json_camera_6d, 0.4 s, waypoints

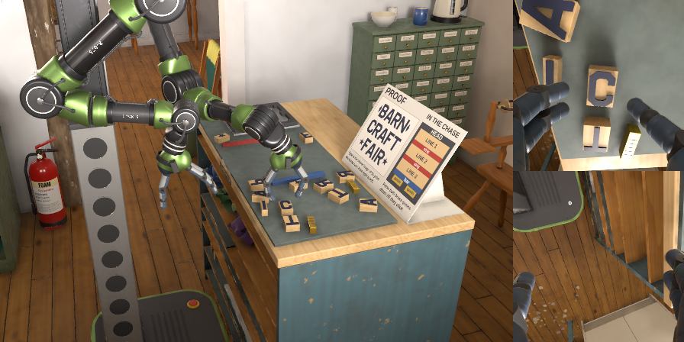R -188 67 1551, 27 83 49, 95 -32 2, 126, tips 0 -75 146, 12 74 147, -12 74 147. L 82 65 1607, 0 89 46, 99 -6 12, 58, tips 0 38 146, 12 -37 147, -12 -37 147. Base. Camera 876, -1 -89 -47
{"right": {"position": [-0.188, 0.067, 1.551], "rotation": [-0.175, -0.458, 0.871, 0.946, -0.323, 0.020], "gripper": 0.126, "thumb": [0.000, -0.075, 0.146], "index": [0.012, 0.074, 0.147], "middle": [-0.012, 0.074, 0.147]}, "left": {"position": [0.082, 0.065, 1.607], "rotation": [-0.133, -0.459, 0.879, 0.991, -0.064, 0.116], "gripper": 0.058, "thumb": [0.000, 0.038, 0.146], "index": [0.012, -0.037, 0.147], "middle": [-0.012, -0.037, 0.147]}, "base": [0.000, 0.000, 0.000]}

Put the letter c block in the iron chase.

{"right": {"position": [-0.188, 0.068, 1.551], "rotation": [-0.175, -0.458, 0.872, 0.946, -0.322, 0.021], "gripper": 0.126, "thumb": [0.000, -0.075, 0.146], "index": [0.012, 0.074, 0.147], "middle": [-0.012, 0.074, 0.147]}, "left": {"position": [0.086, 0.092, 1.621], "rotation": [-0.140, -0.459, 0.877, 0.990, -0.069, 0.122], "gripper": 0.044, "thumb": [0.000, 0.030, 0.146], "index": [0.012, -0.030, 0.147], "middle": [-0.012, -0.030, 0.147]}, "base": [0.000, 0.000, 0.000]}
